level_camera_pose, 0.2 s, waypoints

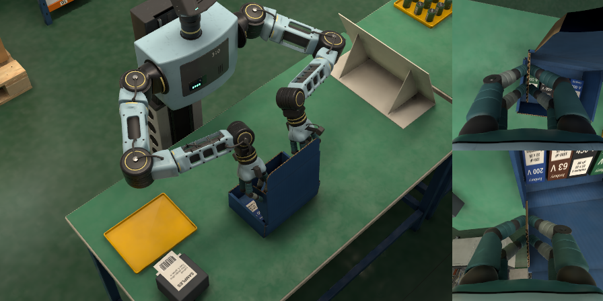R 81 1509 977, 26 90 -35, 83 -2 56, 0, tips 19 -7 130, 19 6 130, -19 7 130, -19 -5 130. L 247 1507 1128, 32 90 -29, -64 -2 -77, 0, tips 19 7 130, 19 -6 130, -19 -7 131, -19 6 130. Base. Camera 2500, -1 80 61, 100 1 0
R520877494526590465583498556000t500500500i500500500m500500500r500500500 L562877532532590471436498423000t500500500i500500500m500500500r500500500 B500500500

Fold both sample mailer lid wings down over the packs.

R518879496531585458583497556000t500524485i500465473m500465472r500532477 L560879534538585465436497423000t500476485i500534473m500536472r500466474
